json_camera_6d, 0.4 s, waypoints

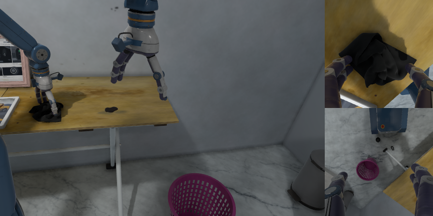R -61 -59 552, -10 84 53, -85 -35 40, 126, tips 0 -75 146, 12 74 147, -12 74 147. L -494 -11 928, -10 85 52, 72 42 -55, 110, tips 0 64 146, 12 -63 147, -12 -63 147. Camera 1316, 10 -84 -53
{"right": {"position": [-0.061, -0.059, 0.552], "rotation": [-0.520, 0.408, -0.750, -0.849, -0.346, 0.400], "gripper": 0.126, "thumb": [0.000, -0.075, 0.146], "index": [0.012, 0.074, 0.147], "middle": [-0.012, 0.074, 0.147]}, "left": {"position": [-0.494, -0.011, 0.928], "rotation": [0.685, -0.322, 0.654, 0.722, 0.423, -0.548], "gripper": 0.110, "thumb": [0.000, 0.064, 0.146], "index": [0.012, -0.063, 0.147], "middle": [-0.012, -0.063, 0.147]}}

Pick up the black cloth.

{"right": {"position": [-0.061, -0.059, 0.552], "rotation": [-0.520, 0.409, -0.750, -0.849, -0.346, 0.399], "gripper": 0.126, "thumb": [0.000, -0.075, 0.146], "index": [0.012, 0.074, 0.147], "middle": [-0.012, 0.074, 0.147]}, "left": {"position": [-0.495, 0.004, 0.937], "rotation": [0.685, -0.322, 0.653, 0.721, 0.424, -0.548], "gripper": 0.110, "thumb": [0.000, 0.064, 0.145], "index": [0.012, -0.063, 0.147], "middle": [-0.012, -0.063, 0.147]}}
